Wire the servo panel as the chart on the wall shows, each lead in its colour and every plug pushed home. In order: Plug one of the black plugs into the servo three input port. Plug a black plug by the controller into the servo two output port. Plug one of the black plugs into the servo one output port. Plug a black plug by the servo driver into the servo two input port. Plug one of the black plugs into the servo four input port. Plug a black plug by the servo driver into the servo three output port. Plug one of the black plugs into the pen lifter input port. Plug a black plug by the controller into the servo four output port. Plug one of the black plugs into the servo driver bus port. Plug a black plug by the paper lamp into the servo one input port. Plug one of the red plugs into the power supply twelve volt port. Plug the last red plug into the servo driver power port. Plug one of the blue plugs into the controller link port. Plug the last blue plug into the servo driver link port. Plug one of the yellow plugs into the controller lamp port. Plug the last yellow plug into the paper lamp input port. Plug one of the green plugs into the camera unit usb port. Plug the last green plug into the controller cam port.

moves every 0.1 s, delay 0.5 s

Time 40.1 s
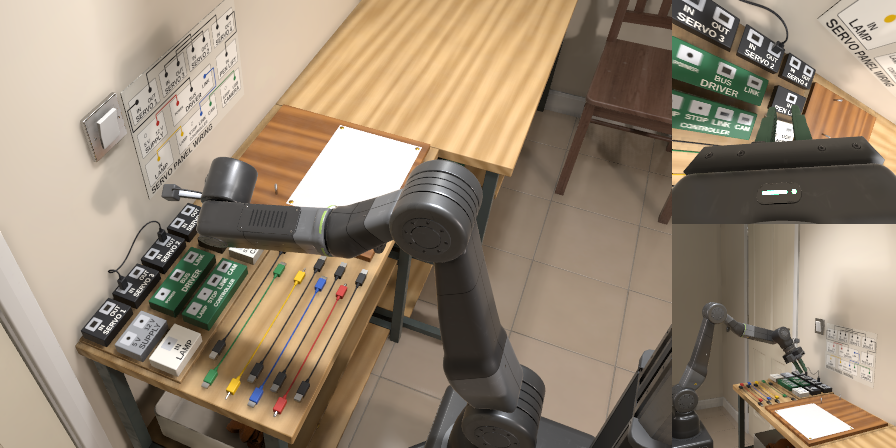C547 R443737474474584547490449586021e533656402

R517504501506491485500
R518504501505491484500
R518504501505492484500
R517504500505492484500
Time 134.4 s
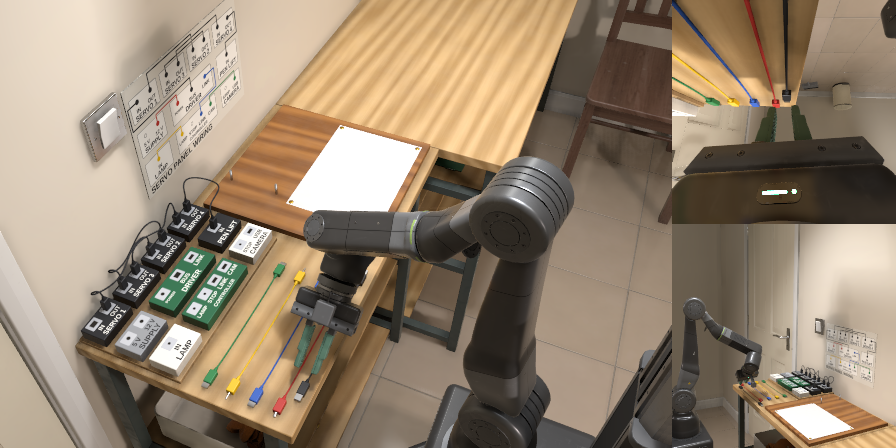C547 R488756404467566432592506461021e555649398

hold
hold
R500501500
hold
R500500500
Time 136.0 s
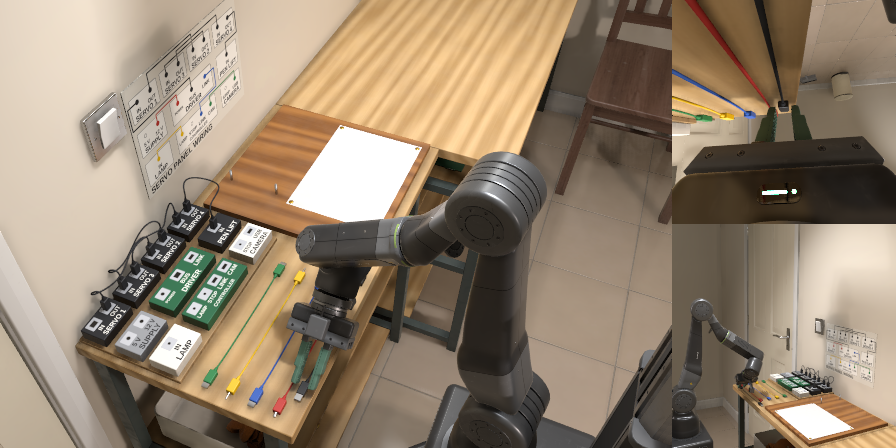C547 R487761400469564430592500460021e550651401

hold
hold
R500499500
hold
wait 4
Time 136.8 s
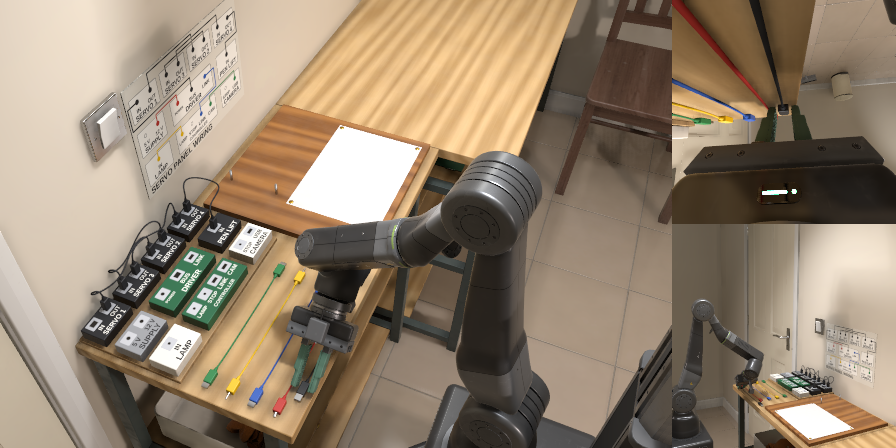C547 R487762400469564430592500460021e549651402

R501490501501500500500
R502479502502499501500
R504467506503497504500
R506459509504496505500
R507454513505495507500
R509454514506494508500
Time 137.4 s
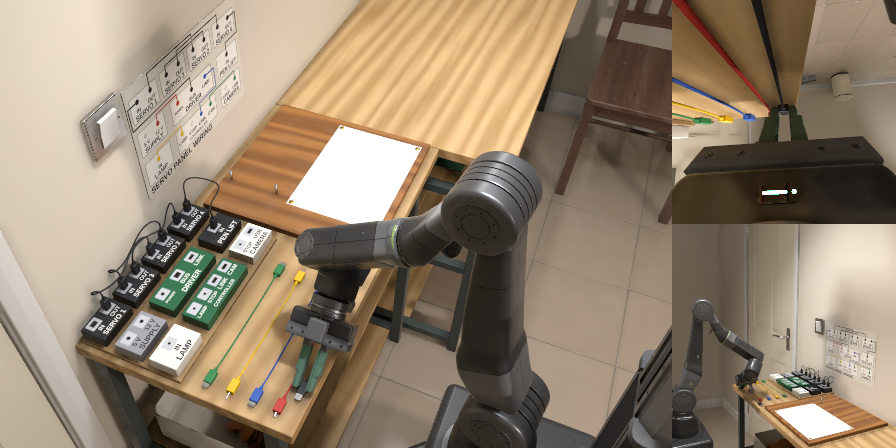C547 R487762400469564430592500460014e549651402

R509454516506494508500
R509454516506493508500
R509453516507492508500
R509453515508492509500
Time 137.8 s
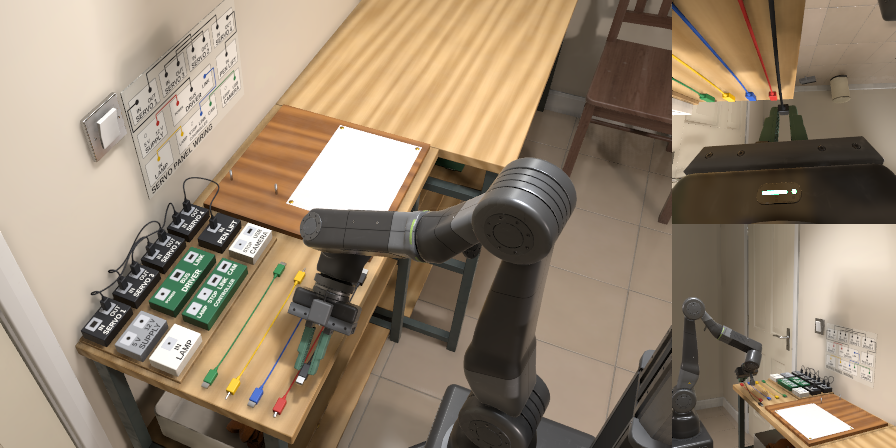C547 R488749402468566432593506463014e560649395

R508453510509492510500
R506453504509491510500
R502457492510490511500
R498464480510489511500
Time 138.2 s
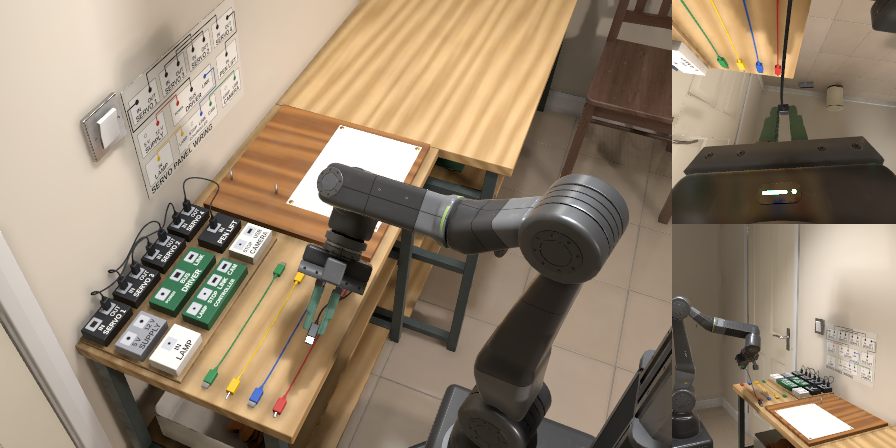C547 R493726410466568435594522474014e573648386

R492475467509490509500
R484486460508492508500
R472492463508492509500
R462495472509491509500
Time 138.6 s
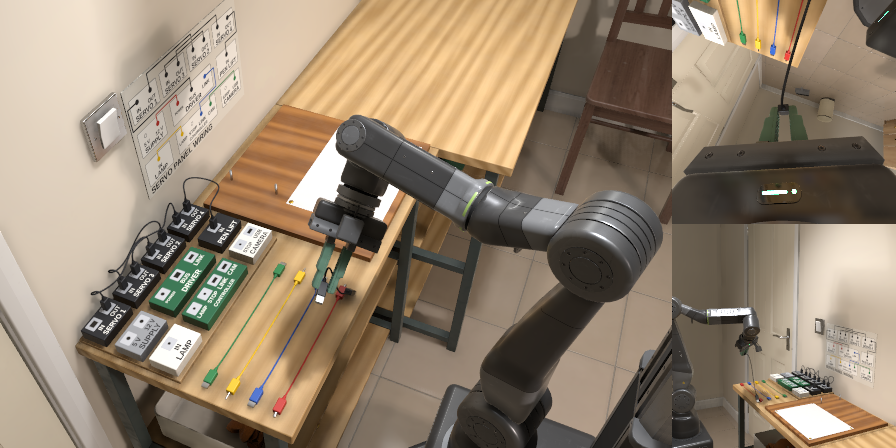C547 R496706413464572441592538490014e581649379

R454497483510490509500
R449499491510490509500
R448499497509490509500
R448499502509491509500
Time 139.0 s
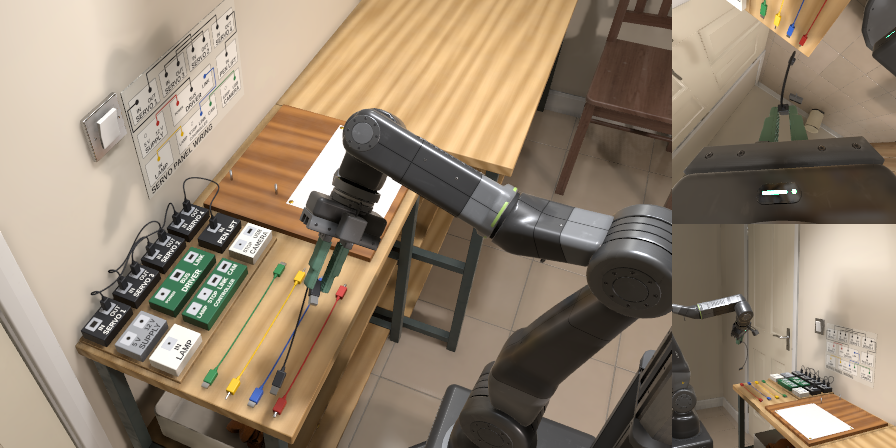C547 R491696399462575446586550510014e590650379

R448499505509491508500
R448499507509491507500
R450500508509492507500
R455500509508493507500
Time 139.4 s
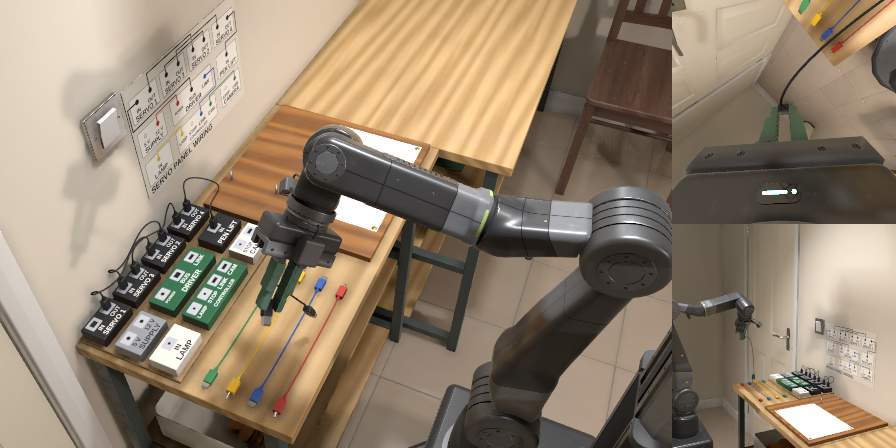C547 R471695393460578452576557530014e579648386

R464499508506494506500
R473499506505496504500
R486499503503498502500
hold
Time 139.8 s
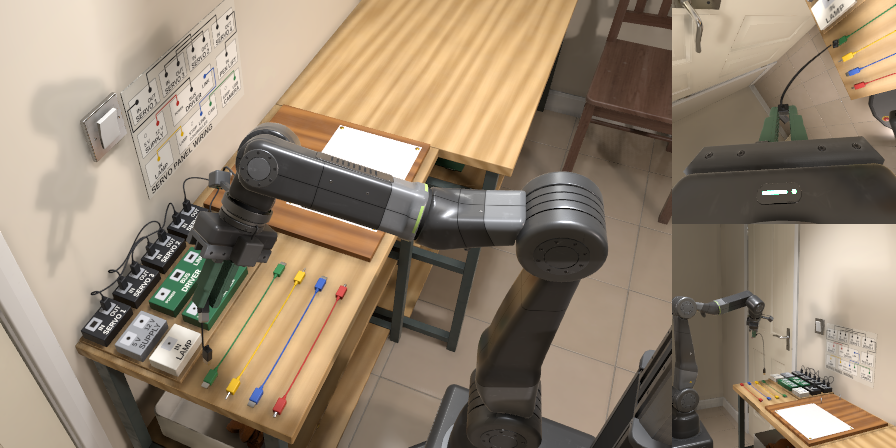C547 R452694394459580456566560546014e564648389

hold
hold
hold
hold
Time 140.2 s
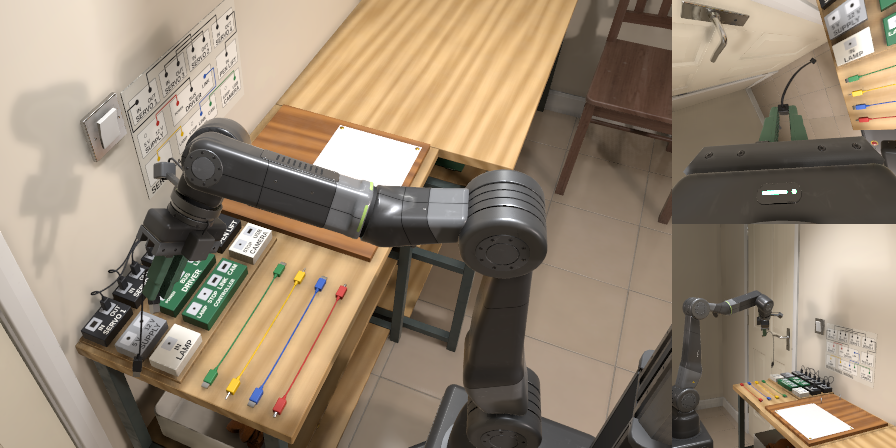C547 R435694398456581460556559558014e549650392

hold
R502499500
hold
hold
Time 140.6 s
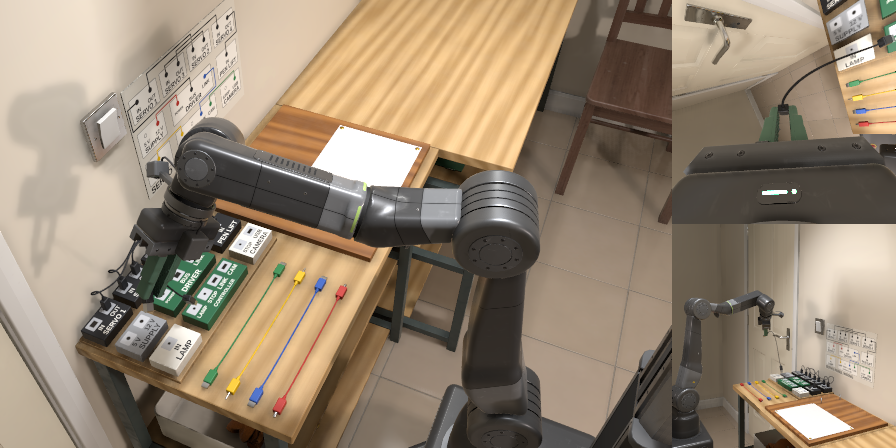C547 R434694398456581460556559558014e549650392

hold
hold
hold
hold
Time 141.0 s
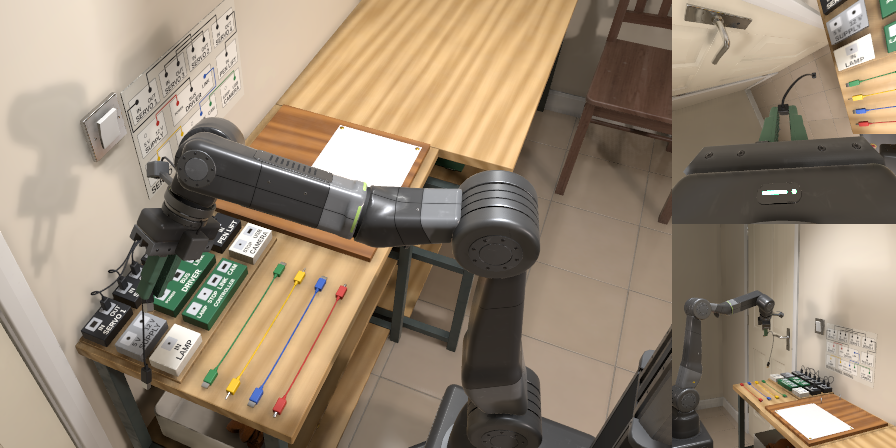C547 R434694398456581460556559558014e549650392

hold
hold
hold
hold
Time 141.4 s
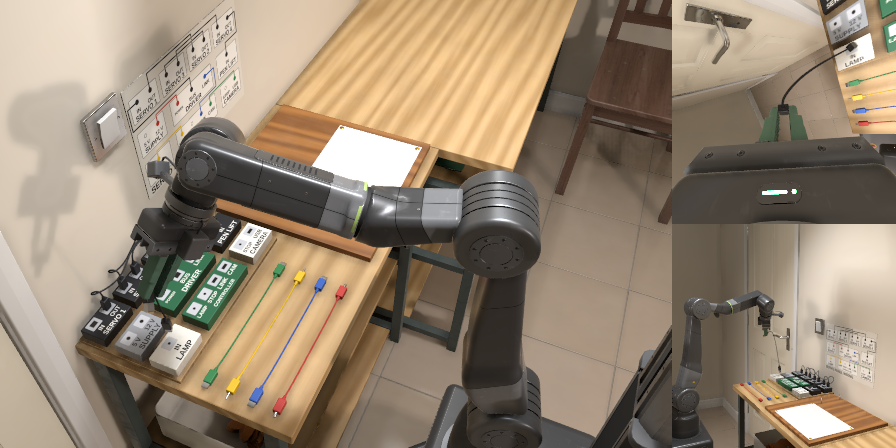C547 R435694398456581460556559558014e549650392

hold
hold
hold
hold
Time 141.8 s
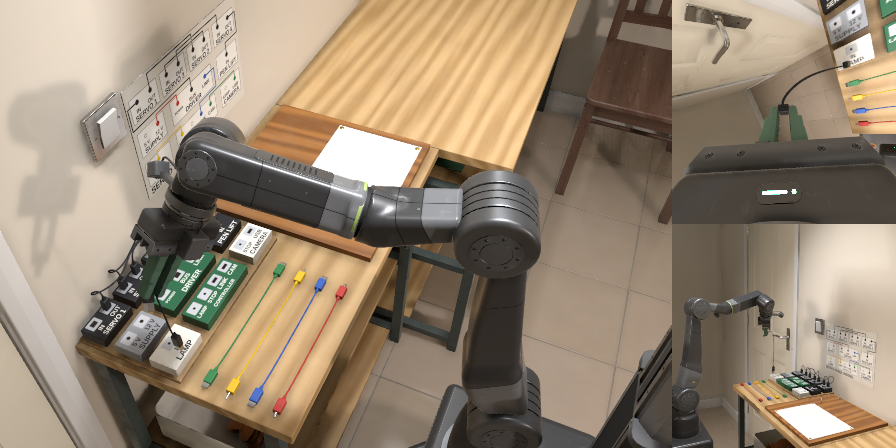C547 R435694398456581460556559558014e549650392

hold
hold
hold
hold
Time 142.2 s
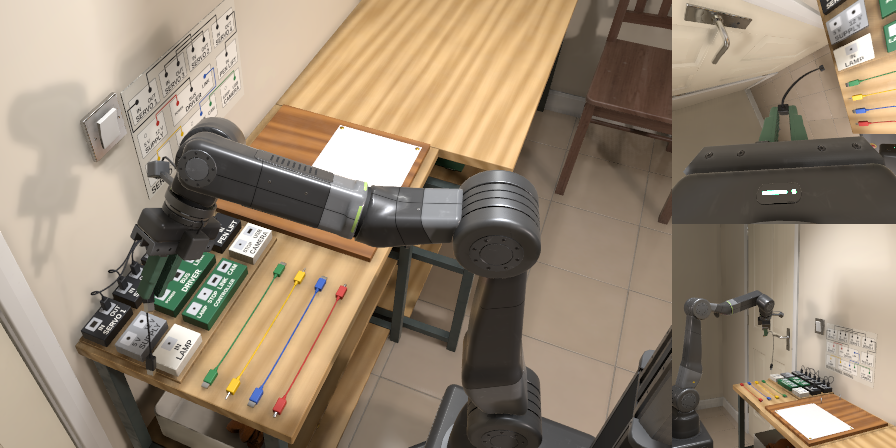C547 R435694398456581460556559558014e549650392

hold
hold
hold
hold
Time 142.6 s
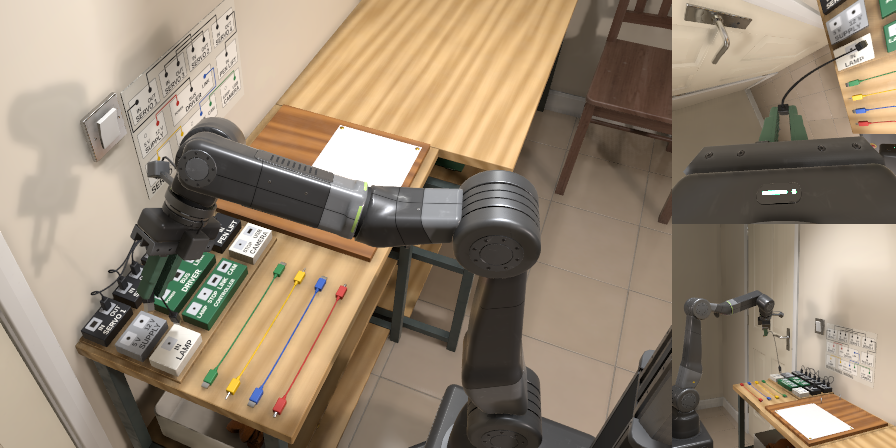C547 R435694398456581460556559558014e549650392

hold
hold
hold
hold
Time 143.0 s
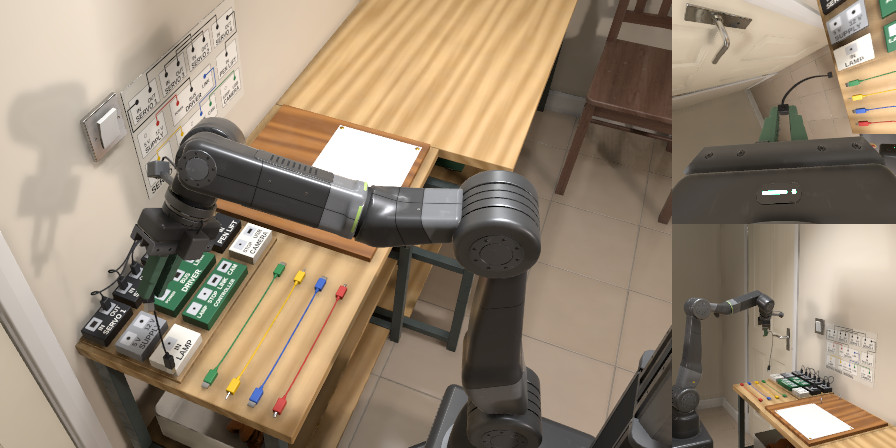C547 R435694398456581460556559558014e549650392

hold
hold
hold
hold
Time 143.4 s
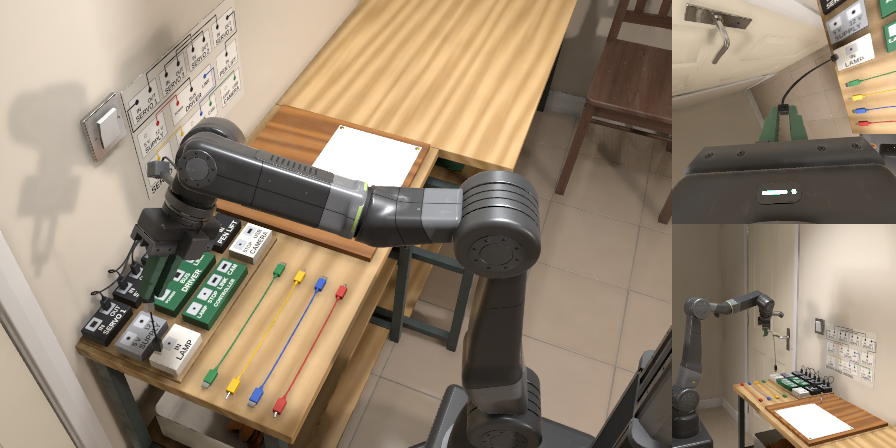C547 R435694398456581460556559558014e549650392

hold
hold
hold
hold
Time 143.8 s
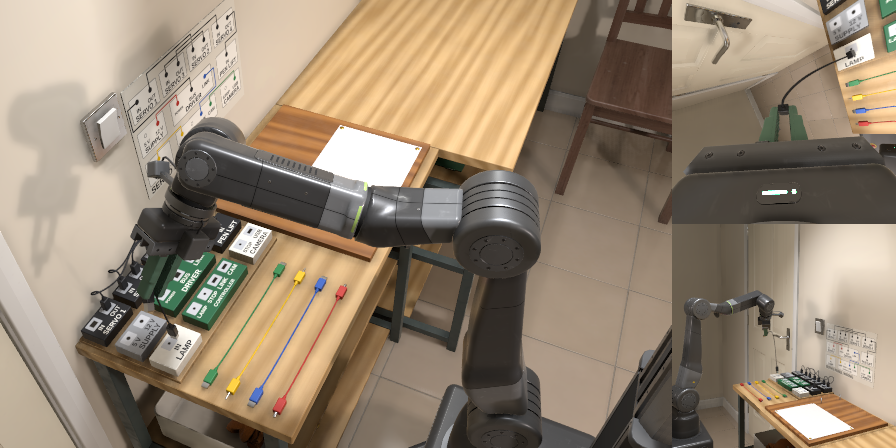C547 R435694398456581460556559558014e549650392

hold
hold
hold
hold
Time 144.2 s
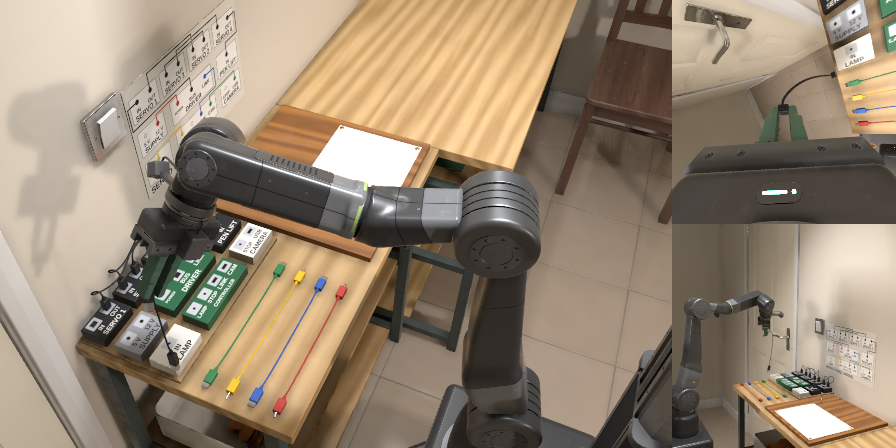C547 R435694398456581460556559558014e549650392

hold
hold
hold
hold
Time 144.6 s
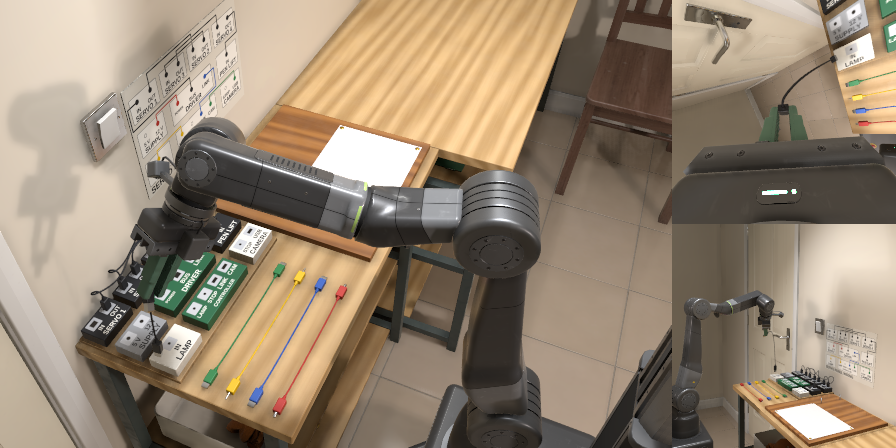C547 R435694398456581460556559558014e549650392

hold
hold
hold
hold
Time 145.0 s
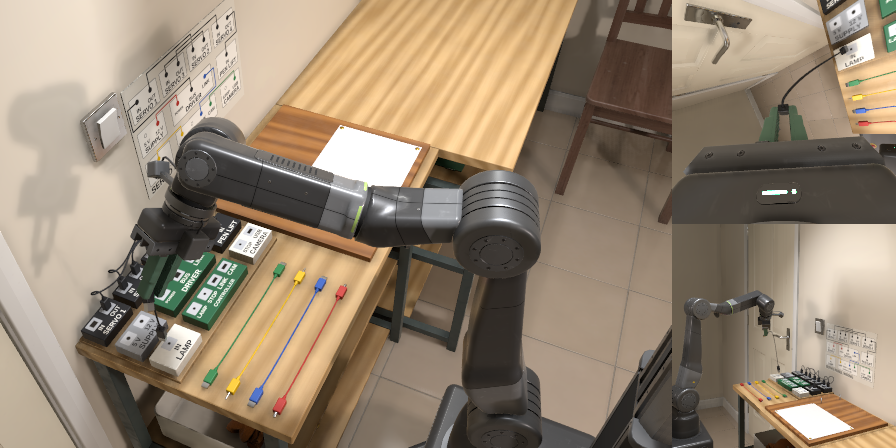C547 R435694398456581460556559558014e549650392

hold
hold
hold
hold
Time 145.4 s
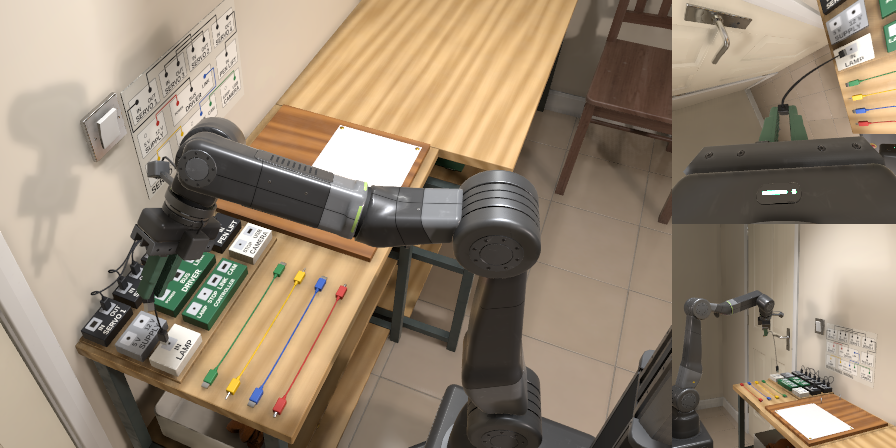C547 R435694398456581460556559558014e549650392

hold
hold
hold
hold
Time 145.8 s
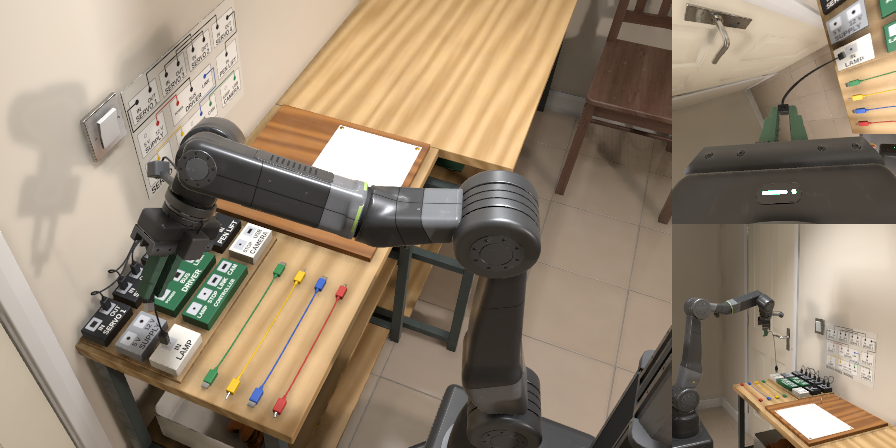C547 R435694398456581460556559558014e549650392

hold
hold
hold
hold
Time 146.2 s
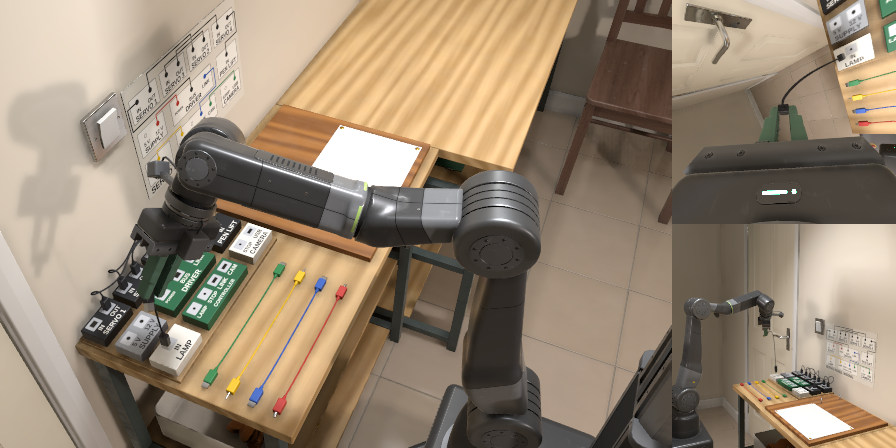C547 R435694398456581460556559558014e549650392

hold
hold
hold
R504508503503499501500
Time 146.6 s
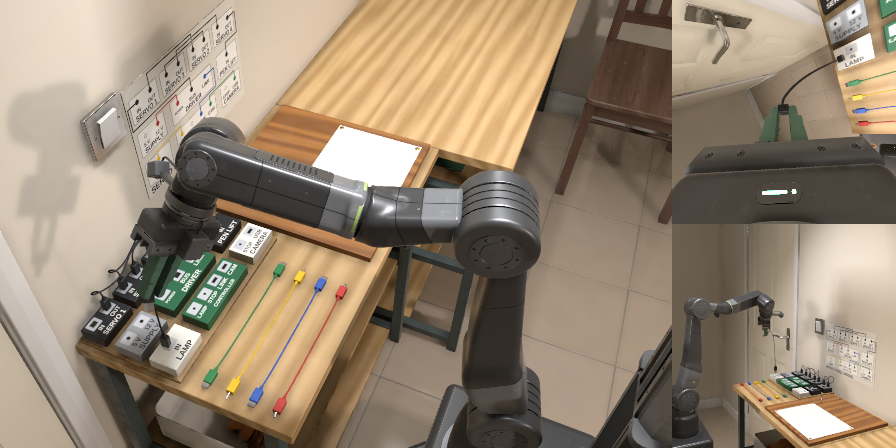C547 R435694398456581460556559558014e549650392

R507518508507499503500
R507525518512499504500
R504528529516498505500
R499527538517498505500
R497524543517498505500
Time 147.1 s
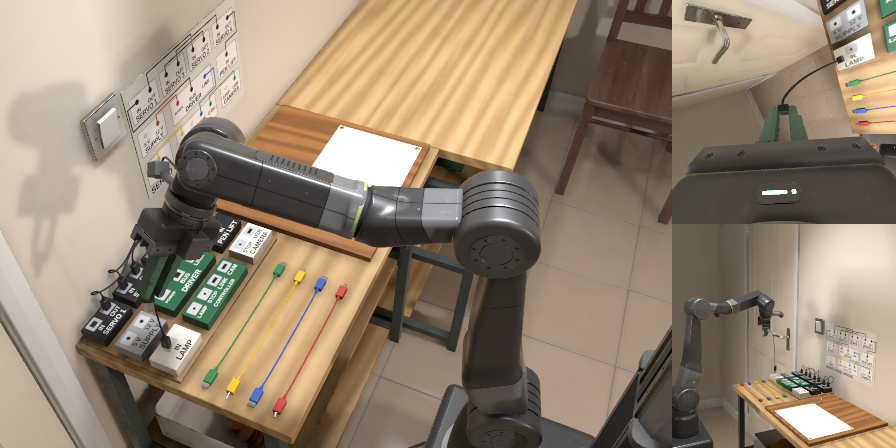C547 R435694398456581461556559559014e549650392

R495522545517498504500
R494523544517498504500
R493525542517498504500
R492527540516498503500
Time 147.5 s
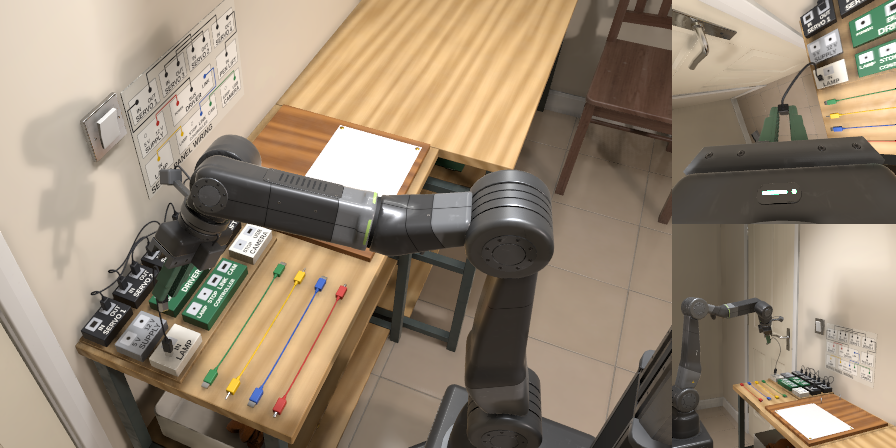C547 R436705407452584475550550570014e552649391

R491530537515499503500
R491533535515499503500
R491534532515499503500
R491535531514499502500
